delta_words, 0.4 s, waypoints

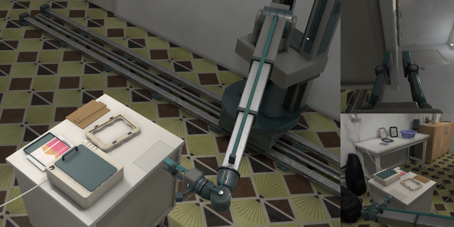R 53 1126 987, -78 0 62, 0 -100 0, 20. Base. Camera 1128, 4 66 75, 100 -5 0

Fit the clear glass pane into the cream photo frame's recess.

R left 6 away 5 tipaway 0 close 20 B500500500
